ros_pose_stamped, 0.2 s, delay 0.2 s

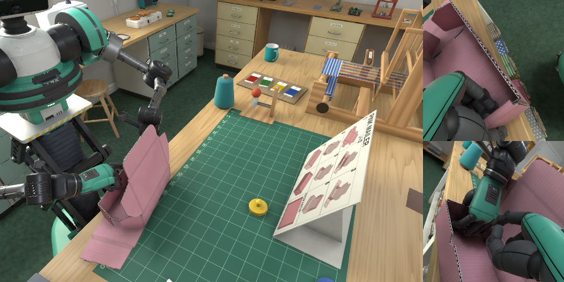R 429 -92 974, 9 38 -92, 24 89 39, 0, tips 33 79 94, 29 110 121, 5 40 64, -10 38 59, -22 38 54. L 404 58 896, -8 27 -96, -22 93 28, 5, tips 16 -30 125, 20 -50 123, 4 -50 122, -11 -47 114, -27 -68 109. Base. Camera 949 -414 1615, -39 66 -64, 85 53 3
right_pose: {position: {x: 0.4294, y: -0.0918, z: 0.9739}, orientation: {x: 0.125, y: 0.972, z: 0.196, w: 0.021}}
right_gripper: {position: 0.0000}
right_thumb: {thumb_x: 0.0330, thumb_y: 0.0786, thumb_z: 0.0942}
right_index: {index_x: 0.0286, index_y: 0.1100, index_z: 0.1210}
right_middle: {middle_x: 0.0051, middle_y: 0.0400, middle_z: 0.0643}
right_ring: {ring_x: -0.0096, ring_y: 0.0375, ring_z: 0.0589}
right_little: {little_x: -0.0218, little_y: 0.0377, little_z: 0.0545}
left_pose: {position: {x: 0.4040, y: 0.0578, z: 0.8959}, orientation: {x: 0.113, y: -0.983, z: -0.140, w: 0.026}}
left_gripper: {position: 0.0047}
left_thumb: {thumb_x: 0.0155, thumb_y: -0.0302, thumb_z: 0.1248}
left_index: {index_x: 0.0202, index_y: -0.0499, index_z: 0.1235}
left_middle: {middle_x: 0.0041, middle_y: -0.0499, middle_z: 0.1221}
left_ring: {ring_x: -0.0112, ring_y: -0.0466, ring_z: 0.1144}
left_little: {little_x: -0.0273, little_y: -0.0676, little_z: 0.1092}
base: {forward: 0.0000, left: 0.0000, turn_left: 0.000}

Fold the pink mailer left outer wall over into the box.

right_pose: {position: {x: 0.3826, y: -0.0761, z: 0.9597}, orientation: {x: 0.170, y: 0.973, z: 0.154, w: 0.026}}
right_thumb: {thumb_x: 0.0326, thumb_y: 0.0781, thumb_z: 0.0939}
right_index: {index_x: 0.0285, index_y: 0.1098, index_z: 0.1210}
right_middle: {middle_x: 0.0052, middle_y: 0.0403, middle_z: 0.0646}
right_ring: {ring_x: -0.0096, ring_y: 0.0372, ring_z: 0.0583}
right_little: {little_x: -0.0221, little_y: 0.0372, little_z: 0.0540}
left_pose: {position: {x: 0.4031, y: 0.0595, z: 0.8914}, orientation: {x: 0.114, y: -0.988, z: -0.098, w: 0.019}}
left_gripper: {position: 0.0000}
left_thumb: {thumb_x: 0.0164, thumb_y: -0.0452, thumb_z: 0.1211}
left_index: {index_x: 0.0212, index_y: -0.0498, index_z: 0.1215}
left_middle: {middle_x: 0.0041, middle_y: -0.0507, middle_z: 0.1210}
left_ring: {ring_x: -0.0110, ring_y: -0.0448, ring_z: 0.1134}
left_little: {little_x: -0.0275, little_y: -0.0680, little_z: 0.1094}
